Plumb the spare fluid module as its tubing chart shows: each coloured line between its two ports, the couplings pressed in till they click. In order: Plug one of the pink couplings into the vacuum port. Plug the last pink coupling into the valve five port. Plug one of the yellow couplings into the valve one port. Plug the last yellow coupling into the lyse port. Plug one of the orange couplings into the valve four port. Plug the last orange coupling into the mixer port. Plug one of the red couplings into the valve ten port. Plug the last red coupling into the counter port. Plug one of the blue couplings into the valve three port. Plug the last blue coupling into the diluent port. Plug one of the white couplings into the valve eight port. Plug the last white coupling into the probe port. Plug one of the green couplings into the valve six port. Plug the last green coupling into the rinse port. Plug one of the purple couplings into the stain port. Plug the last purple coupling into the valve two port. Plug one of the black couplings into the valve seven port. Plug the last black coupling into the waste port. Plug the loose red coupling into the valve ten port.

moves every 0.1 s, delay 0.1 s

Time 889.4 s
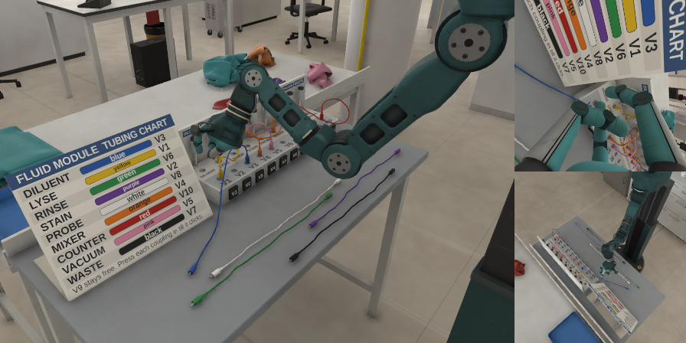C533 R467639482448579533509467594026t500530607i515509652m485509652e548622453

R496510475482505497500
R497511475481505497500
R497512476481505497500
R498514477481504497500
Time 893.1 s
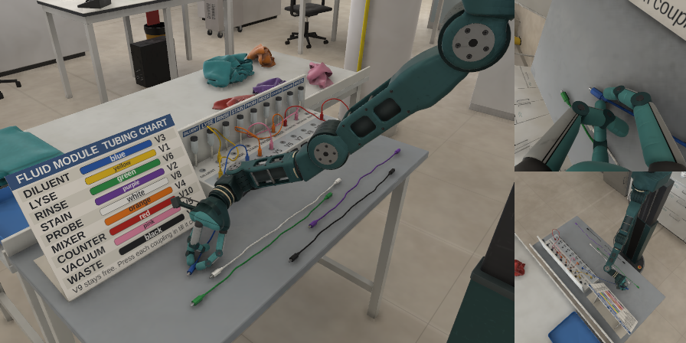C533 R461683433465576446541565564022t500530607i513507651m487507651e540616453

Rt500500499i484491490m517490490
Ri482489488m518489488
hold
Ri488494493m511494493
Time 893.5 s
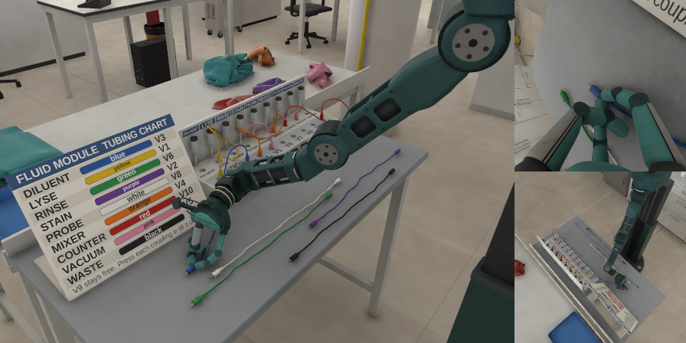C533 R462684432465576446542564564015t500530606i509505649m492505650e540616453

Ri490494494
Rt500500501m510495494
Ri490495495
hold
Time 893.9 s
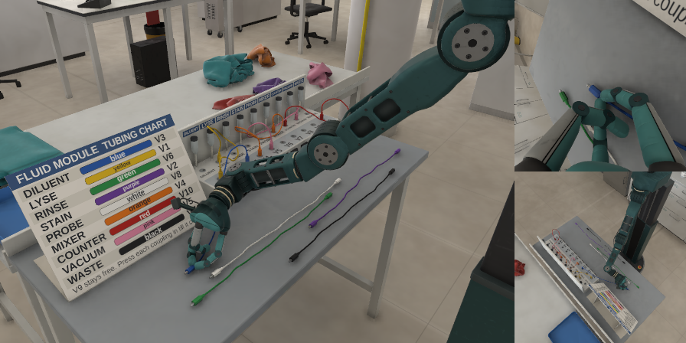C533 R462684432465577446542564564015t500530606i508505649m492504649e540616453

hold
hold
R501493500
R501482500
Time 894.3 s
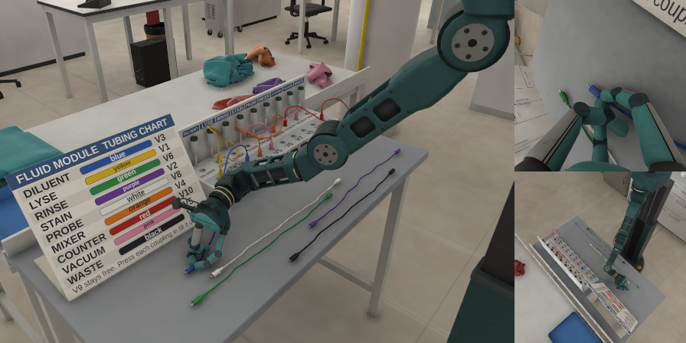C533 R462684433465577446542564564015t500530607i509505649m492505649e540616453

R501473501t500500499
R502473502
R502482502
Rt500500501
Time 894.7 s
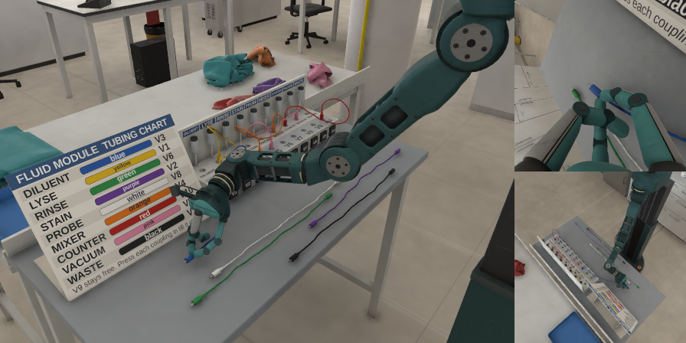C533 R462674433465577446542564564014t500530606i507504649m493504649e547622450

Rt500500501
hold
hold
hold
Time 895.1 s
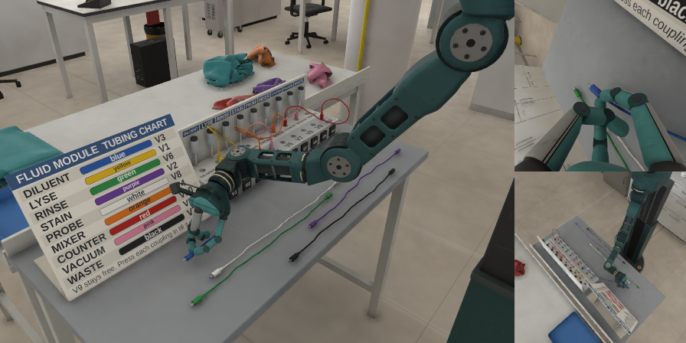C533 R462674433465577446542564564014t500530607i507504649m493504649e548622450

R500487502502499501500
R500475505504498502500
R500474510508496503500
R500479514512495504500
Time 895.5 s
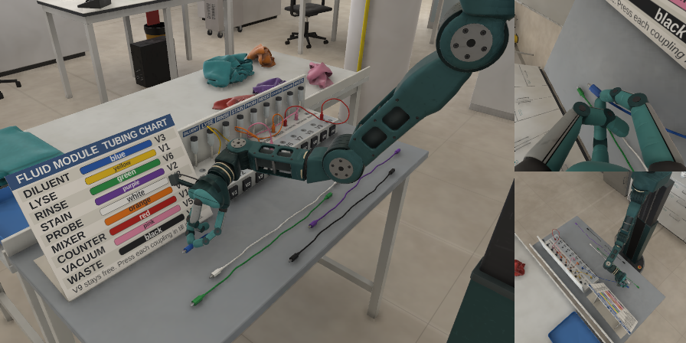C533 R462667435465578449540562568014t500530607i507504649m493504649e549623449

R499482517515494506500
R499485519517493506500
R499486519517493506500
R500486519517493506500
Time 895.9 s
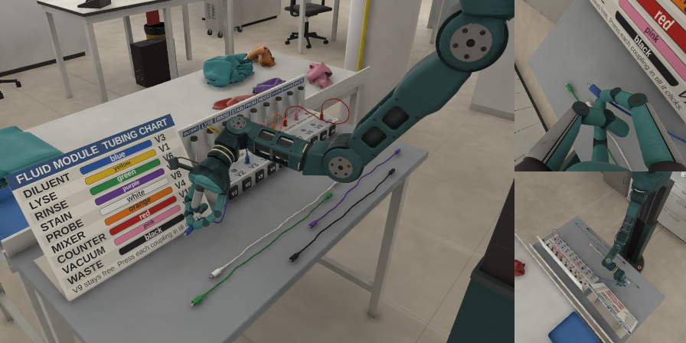C533 R462660443462585464528547583014t500530607i507504649m493504649e549623450

R501487519516493506500
R500487519516493506500
R500487519517493505500
R500486519517493505500
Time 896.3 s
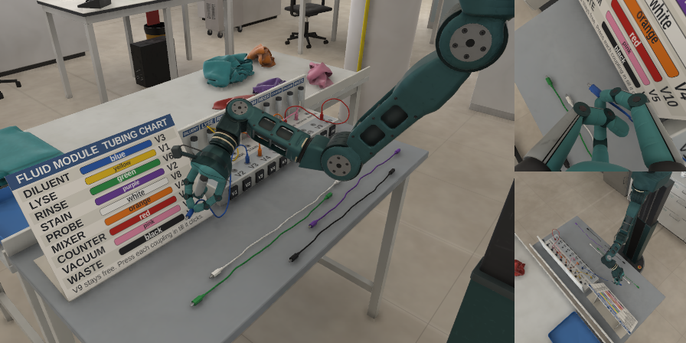C533 R462655451457588481516528595014t500530607i507504649m493504649e548622451

R501487519517493506500
R501488519517493506500
R502488519517493506500
R502488520517493506500
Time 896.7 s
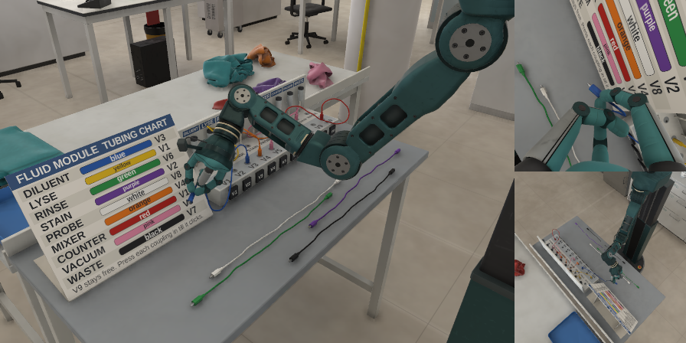C533 R462649460450587498504504600014t500530607i507504649m493504649e547622451

R502489521517494505500
R502490521517494505500
R503491521517493505500
R504492521517493506500
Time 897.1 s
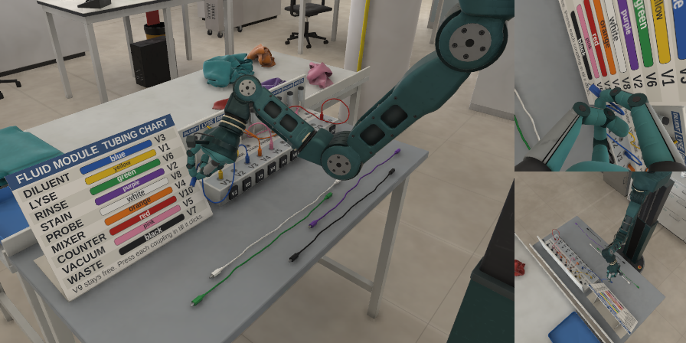C533 R463644469443581514495479598014t500530607i507504649m493504649e548622452

R504493521516493505500
R504493522516492505500
R505493523517492505500
R505494523517492504500
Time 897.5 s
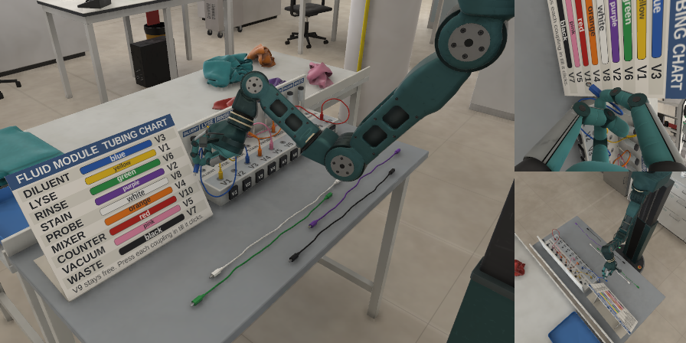C533 R464641479434571525487456589014t500530607i507504649m493504649e550623452

R505495523517492503500
R506494523517492503500
R506495524517491502500
R505495525516490501500
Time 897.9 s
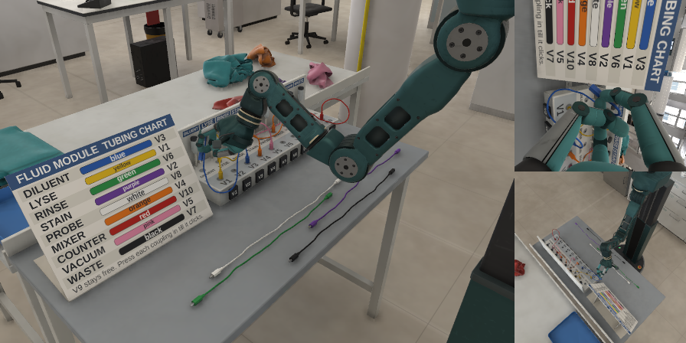C533 R466638489427560533479435573014t500530607i507504649m493504649e553624453

R504496526516490500500
R503497526516490499500
R502500526516490498500
R500502526516490497500
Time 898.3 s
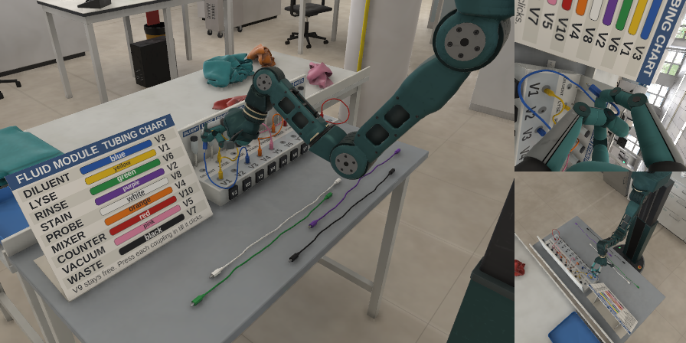C533 R468636500422553535469420552014t500530607i507504649m493504649e555624455

R498505526515490497500
R497508525515490497500
R497514522513491498500
R497522518510493498500
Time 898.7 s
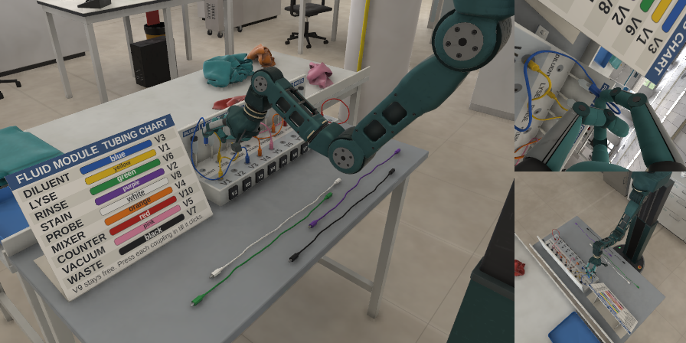C533 R467639511419548534460413528014t500530607i507504649m493504649e554623459

R497534512506496499500
R497542508503498499500
R497538504501500500500
R497527503
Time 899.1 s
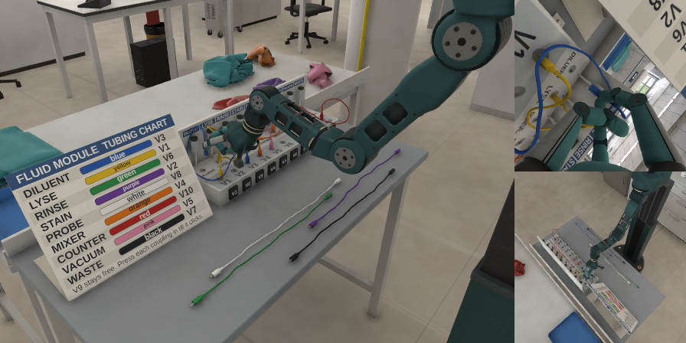C533 R465654516418547532457412518014t500530607i507504649m493504649e555623459

R498518502
R499512501
R500506500
hold
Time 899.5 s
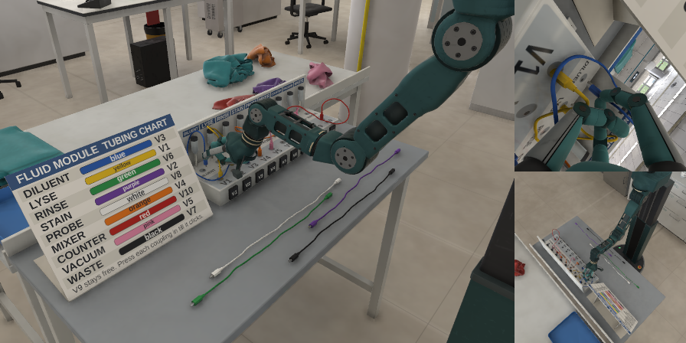C533 R465661516418547533457411519014t500530606i507504649m493504649e556623459

hold
R498505502500500499500
R496508504501500498500
R495508505501500498500
R495507506
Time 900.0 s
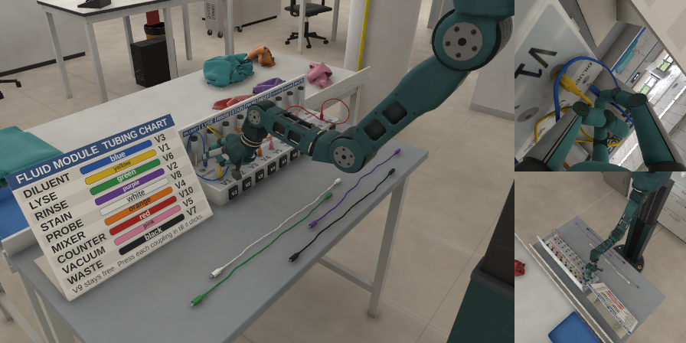C533 R464663517418548533456412518014t500530606i507504649m493504649e554622460

R496506506
R497505505
R499505502
R500505500t500499499
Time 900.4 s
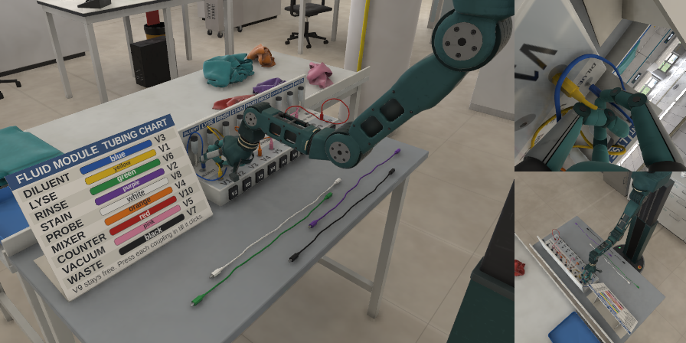C533 R462665519419548533455412518014t500530606i507504649m493504649e552621462

hold
R500504499t500499500
hold
Rt500500502
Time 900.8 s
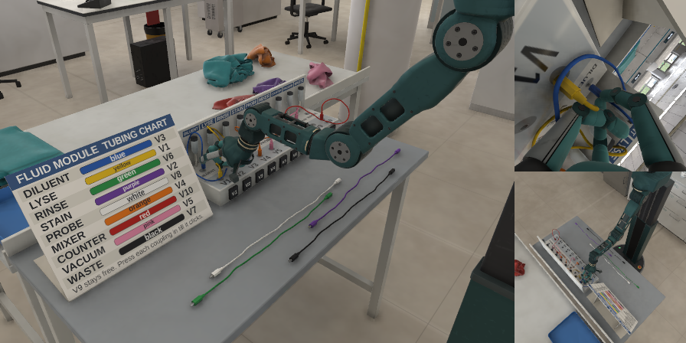C533 R462665519419548533456412518014t500529605i507504649m493504649e552621462

hold
R501507500
R501510500
R502513500
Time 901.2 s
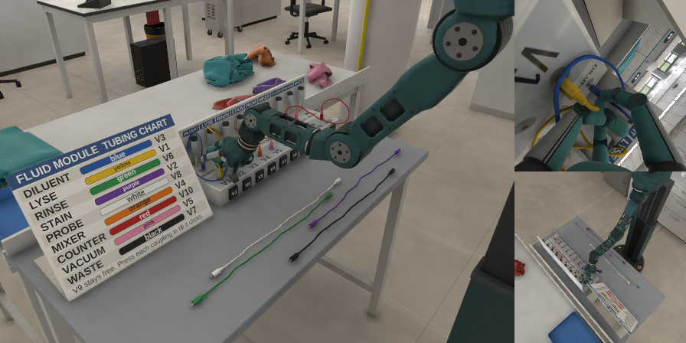C533 R462666519419547534456412518014t500530607i508504649m493504649e552621461

R502515499
R502515499
hold
R501508500
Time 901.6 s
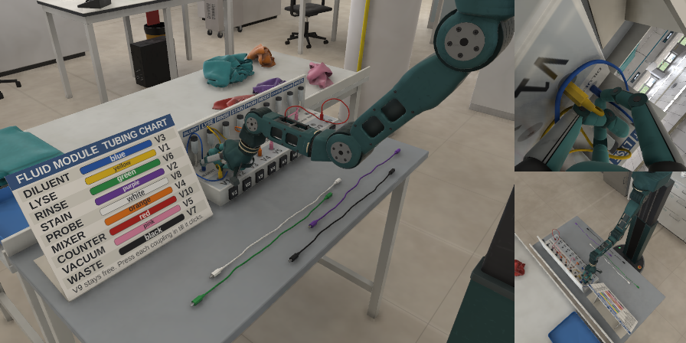C533 R462667519418546534457411517015t500530606i508505650m493504649e553621461

R500505500
hold
hold
hold
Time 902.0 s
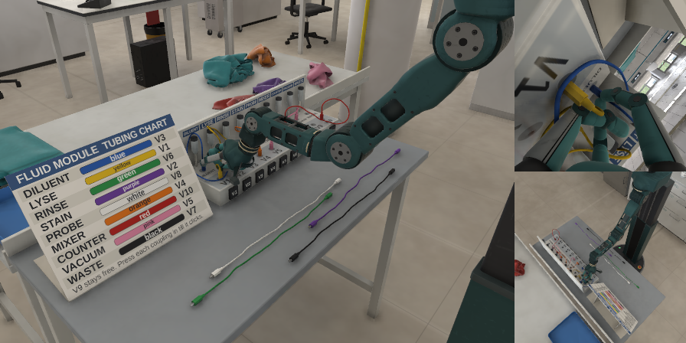C533 R462667519418547534456412518015t500530606i508505650m493504649e553621461

hold
R500501501
R500498501
R499497501
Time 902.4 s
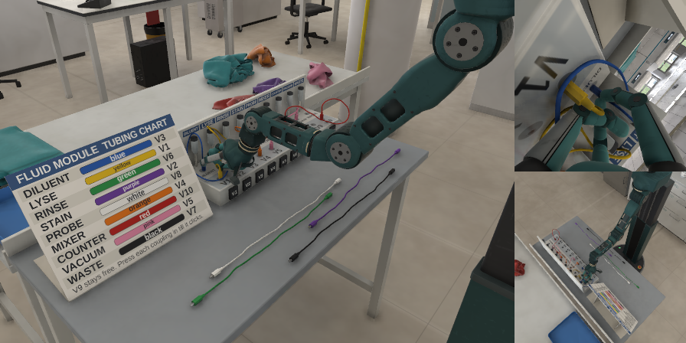C533 R463667519419548533456412518014t500530606i508505649m493504649e553621461

hold
hold
Ri506504499m492504501
Ri509505499m491505499
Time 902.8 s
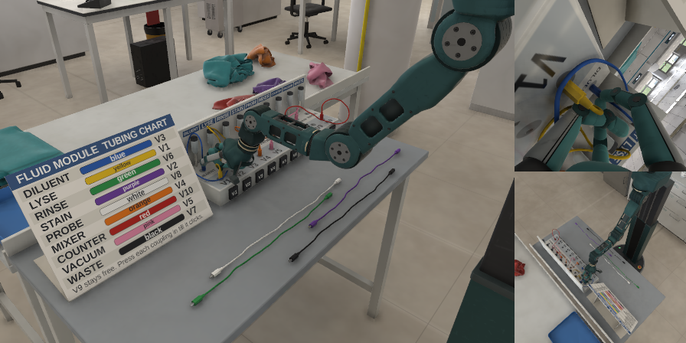C533 R462667519419549533455413518014t500530607i508504649m493504649e552621461

hold
Ri511506500m490506501
Rt500500499i503502503m496502503
Rt500500498i500500503m499500503
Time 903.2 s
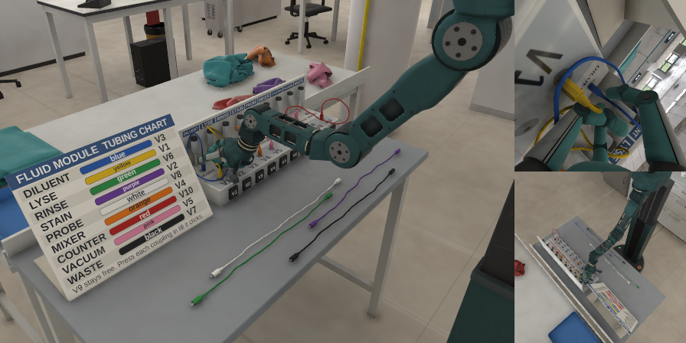C533 R462666519419548533455412518029t500529607i518510648m483510649e552621461

Ri497498503m502499503
Ri497498502
Rt500500501m502499501
hold
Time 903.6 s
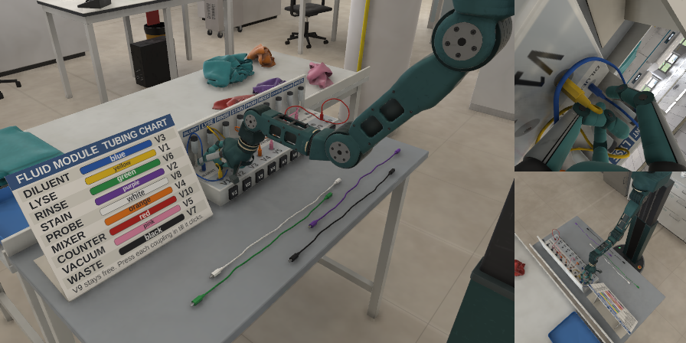C533 R462667519419548533455412518028t500530605i516509652m484510652e552621461

Rt500500502
hold
R501500500
R506497498
R512492495
R520485491
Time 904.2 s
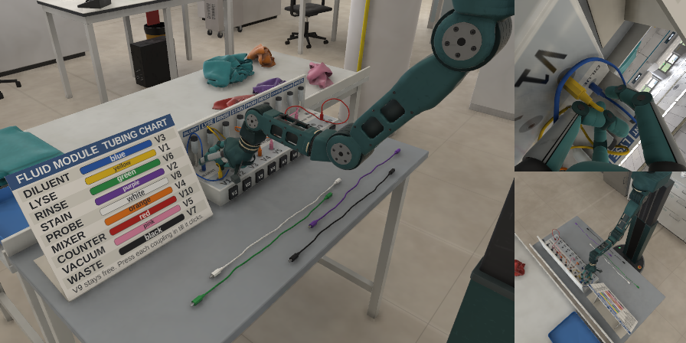C533 R464666518419548533455412518027t500530607i515509652m484509653e553621461

R527478489
R528471488
R526464490
R518459493
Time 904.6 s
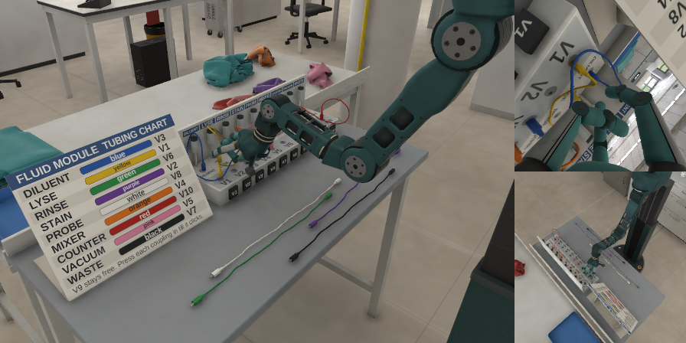C533 R475655514419548533455412518027t500530607i515509652m484509653e561627456

R510459496
R503465499
R501473500
R500481500
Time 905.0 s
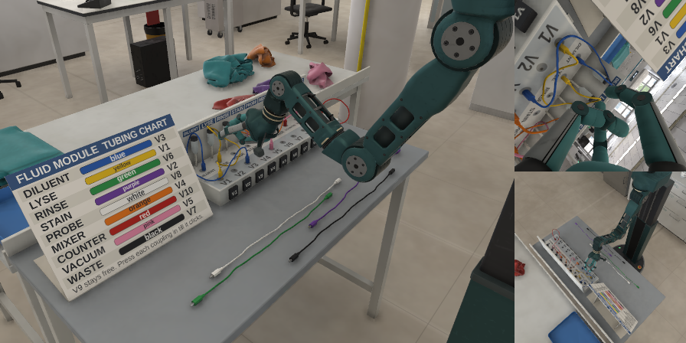C533 R479640512419548533455412518027t500530607i515509652m484509653e562627456

R500488500
R499493500
hold
hold
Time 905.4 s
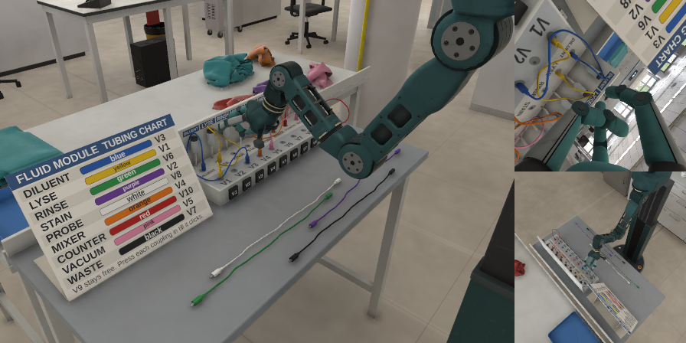C533 R479635512419548533455412518027t500530607i515509652m484509653e560626458

hold
R511501500505498497500
R523502500510496495500
R532502499513494493500
R536501498515493491500
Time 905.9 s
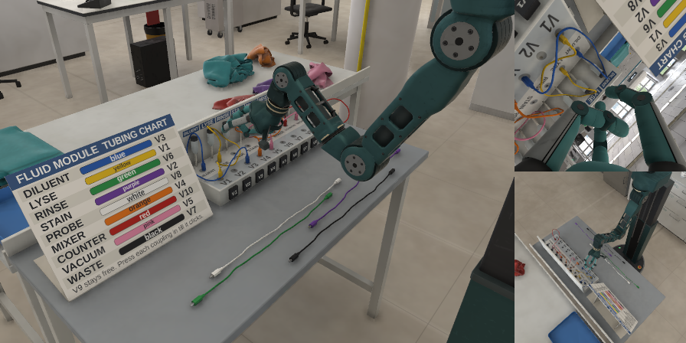C533 R483636512420549534452413510027t500530607i515509652m484509653e563627456

R537501498515493490500
R537502498515494490500
R537502497514494489500
R538502496513494487500
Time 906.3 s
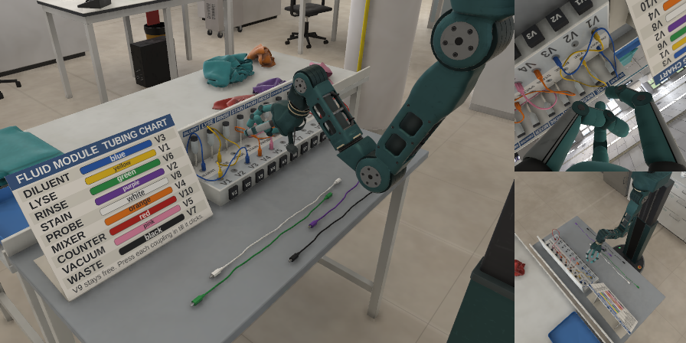C533 R499636511423552537440421487027t500530607i515509652m484509653e571631450

R538503495512494485500
R536506495511494485500
R534508495509494484500
R532510496507495483500
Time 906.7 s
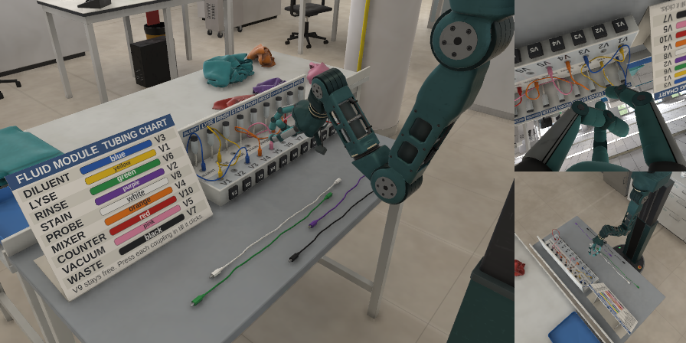C533 R515638509431560540428438468027t500530607i515509652m484509653e578634444

R529512496506496482500
R526514497505496481500
R522514499504496481500
R519515500503497481500
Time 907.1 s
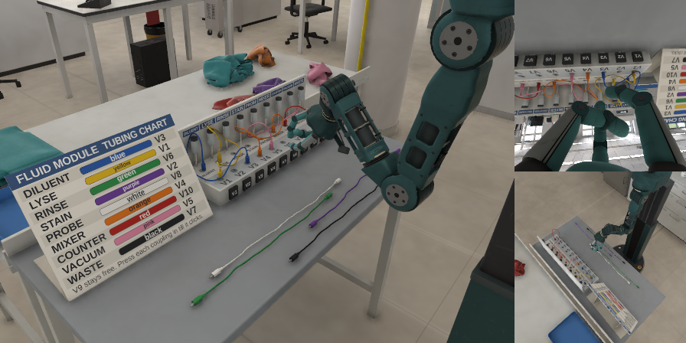C533 R528643508445572542418462458027t500530607i515509652m484509653e582635439

R517515501502497481500
R516515502502497481500
R515515503502497481500
R514516503502498480500
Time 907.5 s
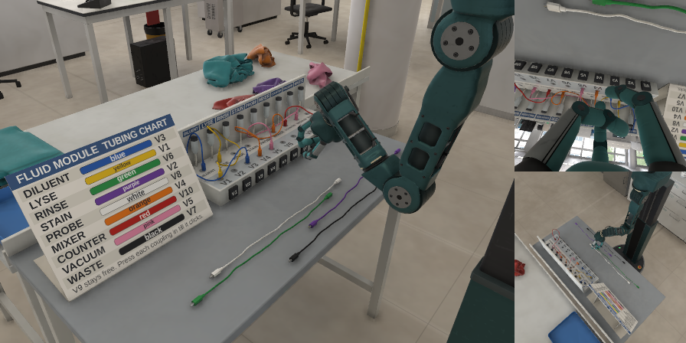C533 R537650508465584542413487452027t500530607i515509652m484509653e582635438

R513515503501498480500
R511515503501497481500
R511515503501497481500
R511516504502498481500
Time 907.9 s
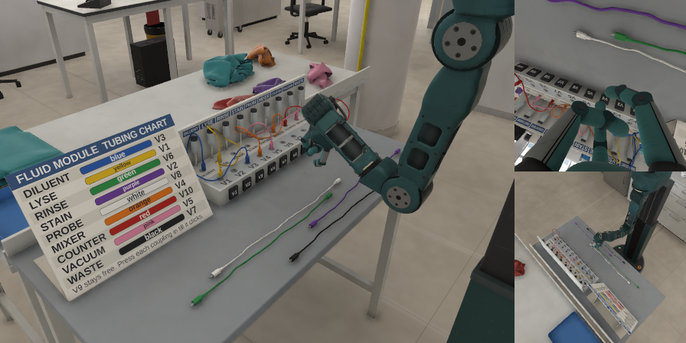C533 R543657509488590542415513449027t500530607i515509652m484509653e581635438

R510516504502498481500
R510515504501497481500
R510515504501497481500
R510516504501498481500
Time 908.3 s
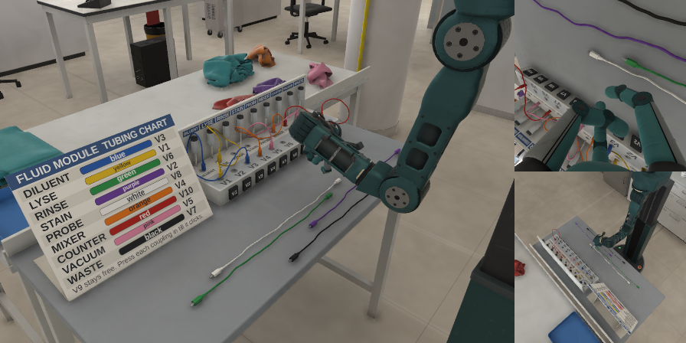C533 R548663511512589544424537446027t500530607i515509652m484509653e580635438

R510516503501498481500
R510516504501497481500
R510518505501497484500
R509520506501498488500
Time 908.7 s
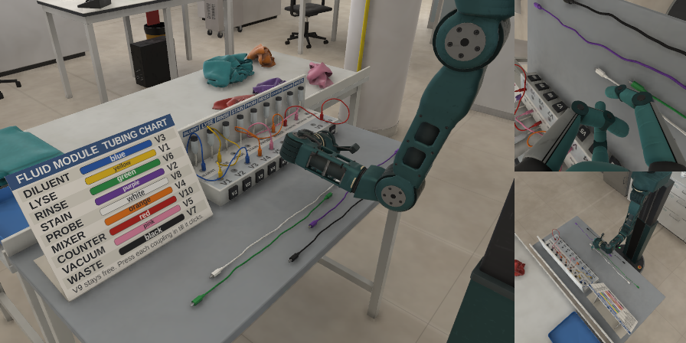C533 R553670513535582546440557444027t500530607i515509652m484509653e577635439

R508518505500499493500
R506514504500500497500
R503508502
R501503501
